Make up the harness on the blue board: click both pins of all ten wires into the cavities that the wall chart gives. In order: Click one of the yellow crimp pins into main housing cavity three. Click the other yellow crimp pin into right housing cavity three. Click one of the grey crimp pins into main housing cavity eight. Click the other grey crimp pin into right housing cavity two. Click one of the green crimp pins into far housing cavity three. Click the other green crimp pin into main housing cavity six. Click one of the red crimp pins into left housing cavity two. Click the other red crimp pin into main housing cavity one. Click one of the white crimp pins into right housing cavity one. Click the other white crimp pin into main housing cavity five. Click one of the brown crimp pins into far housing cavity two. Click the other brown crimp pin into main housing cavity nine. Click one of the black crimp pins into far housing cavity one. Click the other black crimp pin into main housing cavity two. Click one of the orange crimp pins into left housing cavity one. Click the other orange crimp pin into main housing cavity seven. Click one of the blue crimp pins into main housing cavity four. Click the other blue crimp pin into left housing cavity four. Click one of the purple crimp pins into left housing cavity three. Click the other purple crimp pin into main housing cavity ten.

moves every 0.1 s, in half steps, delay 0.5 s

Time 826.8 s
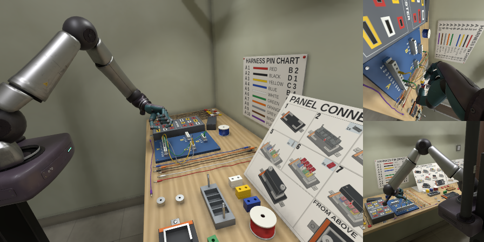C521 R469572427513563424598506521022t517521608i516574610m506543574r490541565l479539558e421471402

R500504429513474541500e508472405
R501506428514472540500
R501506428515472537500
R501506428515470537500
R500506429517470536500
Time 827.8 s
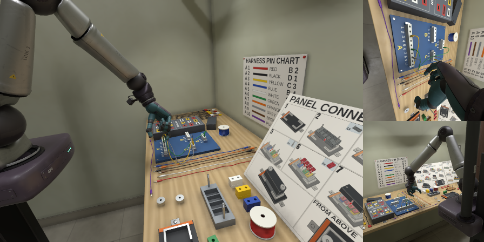C521 R469570400498576435565550557044t514506620i515588621m506543574r490540566l479539560e422453363

R501512431524466528500
R501518431526466527500
R500526436528466527500
R500534440529468524500
R500540445529468524500
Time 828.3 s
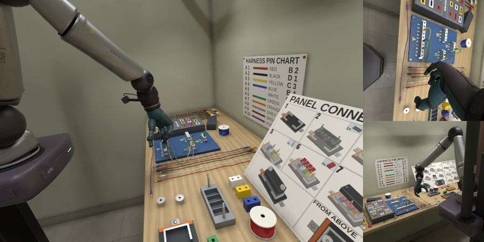C521 R470572386493583445537553576044t514506620i515588621m506543574r490540566l479539560e424454343

R498546450531468523500
R498554454532468520500
R498562454530472517500
R500556462524478513500
R498536477
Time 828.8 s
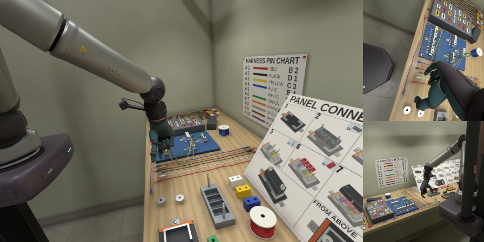C521 R470576374488590458511543589044t514506620i515588621m506543574r490540566l479539560e429465319

R498516492506494504500
R497504499
hold
hold
R498514501500494500500
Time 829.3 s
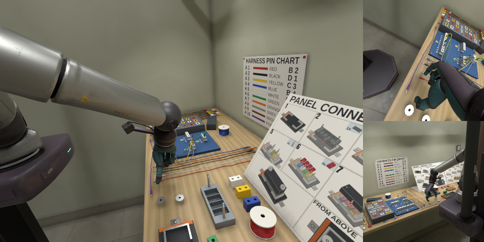C521 R470588365482595474486523596044t514506620i515588621m506543574r490540566l479539560e433485301

R499528503500490500500
R498536501500488500500
R500534500500490500500t501501498i500499498
R502524495499486498500
R506514493500480500500t500503496i500496495e513524500
R506510490500474500500t500505499i500496500
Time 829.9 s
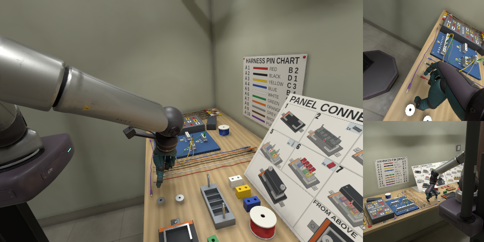C521 R470590364481595476483520596044t514506620i515588621m506543574r490540566l479539560e434488299

R507514488503470501500t501512498i501488499m501500497r500501498l500501498
R506516488505470502500t501519496i501482497r500500497l501500497
R507522486508472503500t501518496i502480496m500500497l501500497
R502522490512480506500t501516496i502484496m500500497r500500497l501500497
R501516497514490507500t501507498i501494498m500500497r500500497
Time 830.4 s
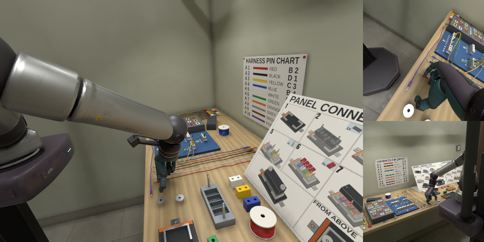C521 R470596364484595475473520594042t515508618i515586619m506543574r490540566l479539560e437493300

R496514502514496507500t500489494i499514493m500500504r500500502l500500503
R496512502512498507500t500487495i498517493r500499503l499500503
R495512504512500507500t500486495i498517493r499500502
R496508506512500506500t500497497i499506497r499500502l500500502
R494506507511500504500t500505498i500495500m500500499r500501501l501500501
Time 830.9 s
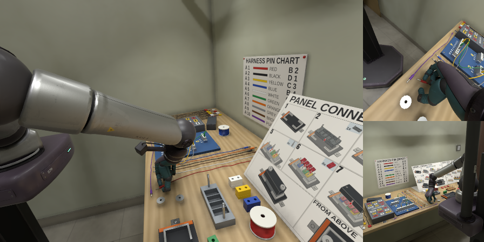C521 R472599362487596477455515588009t516529613i517563613m506543570r491540563l479539556e440500299

R494504507509500505500t500512498i501486500m500500497r500501498l501500498
R494506510t500517496i502483498r500500497
R494506510i502487497m500500497r500500497
R494504510t501512497i502490498m500500497r500500497l501500498
R495502509t501507499m500500497l501501498
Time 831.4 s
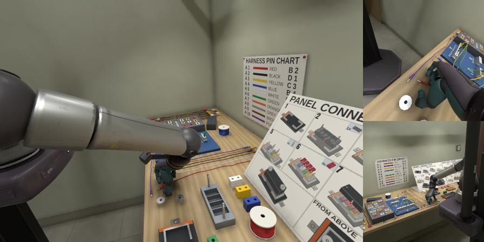C521 R472601363482597486453504588026t517520606i516578604m506543574r490540564l478539559e440506297

R495500509t501508499i501494500m500500497r500500497l501501498
R495500509t501508497i501493498m500500497r500501497l500500498
R495500509m500500497l500500498
R494502510t501512494i502487494m500500497r500501498l500500498
R494502512t501513494m500500497r500501498l500501498
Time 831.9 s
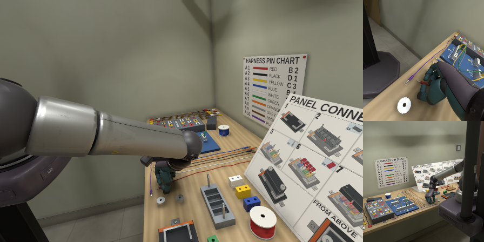C521 R471602364480597489453500588002t518535602i519560603m506543571r490540562l479539557e440508297

R494502512i502487494m500501498
R494504512t501514493i503487493r499501499
R494504510m500502499r499501499l500501499
hold
hold
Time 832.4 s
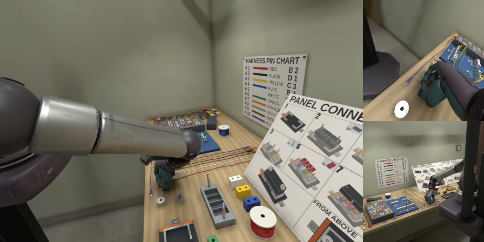C521 R471602366480597490453500588000t519539603i519557604m506543565r490541558l479540553e441508297

hold
hold
R496506502
R496504502
R496498502
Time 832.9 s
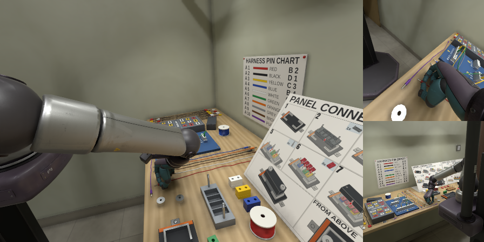C521 R470602367480598490453500588000t519539604i519556605m506545563r490542556l478542551e441508298

R496490502
R496482502
R496474502t501512493i503488492r500501500
R497468499t500508495i502492494r500501499
R497466499t499504498i501495497m500500499
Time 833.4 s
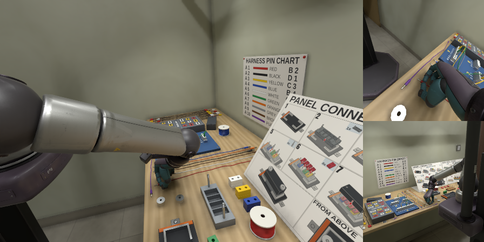C521 R470602368480598490453500588000t519539604i519556605m506545562r490542556l478542551e441508298

R498472501
R498484501i501495496
Rm500500501
hold
hold
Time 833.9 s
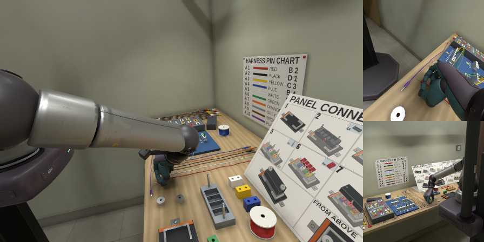C521 R470598368480597490453500588000t519540605i519556606m506545562r490543556l478542551e440506298

R499456498495510498500e485468496
R498412496487518495500e467430496
R498374490480528492500
R494366487476532491500
R494364483475536490500t500506497i502492495
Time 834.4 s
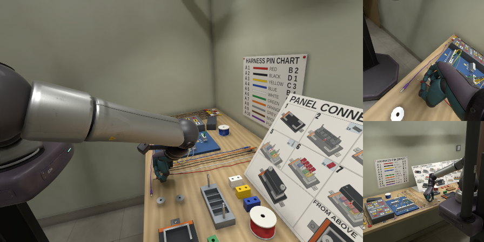C521 R470595368480597490453500588000t518540605i519556606m506545562r490543555l478542551e440504298

R493366481475538490500t500507496i502491494
R483368479474538488500t500509495i502489493
R471376481473538486500t501511494i502488492e396384534
R456394492475538485500t501512493i502487490e393390544
R451420514474538483500t502513493i502486490e401400558
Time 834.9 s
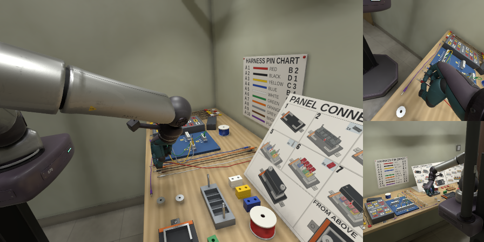C521 R470578366482597483465510593000t518540604i519557606m506545563r490543555l478542551e432489297

R474460548476536483500
R506494579475536481500
R533516597477536480500
R545522605476536478500t502511494i503487491
R546522602477536475500t502512493i503486489
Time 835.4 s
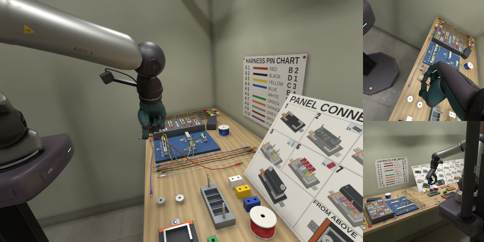C521 R467554362485595471490527596000t518540604i520556606m506546563r490543555l478542551e413464303

R544522601478534473500
R543522599479534470500
R542522597481532469500
R543522595480532467500
R542522593480532467500e544520607
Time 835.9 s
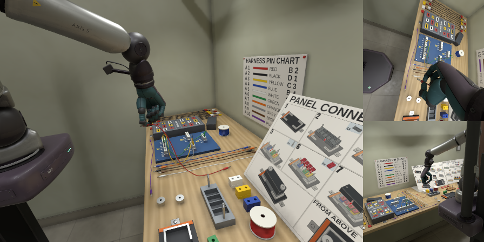C521 R466548374487590459519543588000t518540604i519556606m506546563r490543555l478542551e410452321

R541522591482530467500e544528607
R540522589481530465500e541534609
R539522588481528465500
R538522586482528462500
R538520584482526462500
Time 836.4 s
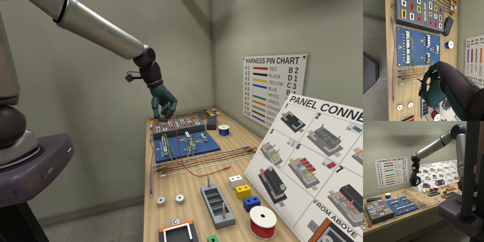C521 R476553396492584447551549571000t518540604i519556606m506546563r490543555l478542551e420451344

R537520582481526460500
R536522580481524460500
R535524579483524459500
R532534571483522459500
R528544564484520457500
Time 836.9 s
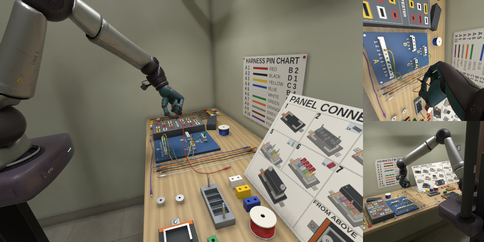C521 R485558415499578437575543551000t518540604i519556606m506546563r490543555l478542551e428458367

R522558551484518457500e501602606
R516568539485516459500e499606596
R510578526489512468500e500600575
R506580517492508477500e501590557
R502566510t501510496i503487490
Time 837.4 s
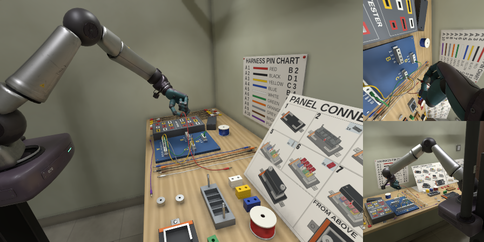C521 R493562432506568427592524531000t518540604i519556606m506546563r490543555l478542551e431471391

R503548505t500505499i502490493m500500499
R501526502t500502500i501494495l500500499
hold
hold
Rm500500501
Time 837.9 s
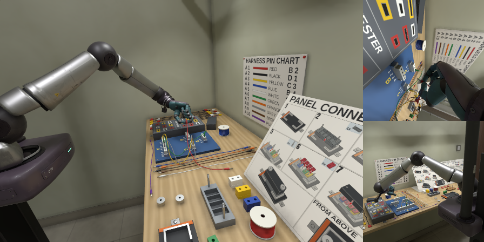C521 R497575440514559420598503519000t518540604i519556606m506546563r490543555l478542551e430491409

hold
Rt500505499i501492495r500500501l500500501
hold
hold
hold
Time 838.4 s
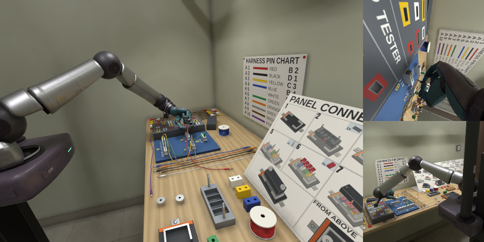C521 R498583441515557419598500518000t518539605i519556606m506546562r490543555l478542550e431497412

R498496496
hold
hold
hold
hold
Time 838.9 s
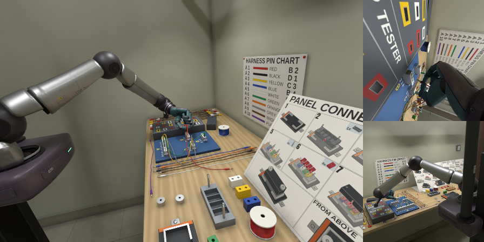C521 R498583441515557419598500518000t518539606i519556606m506545563r490543556l478542551e431497412

hold
hold
hold
hold
hold
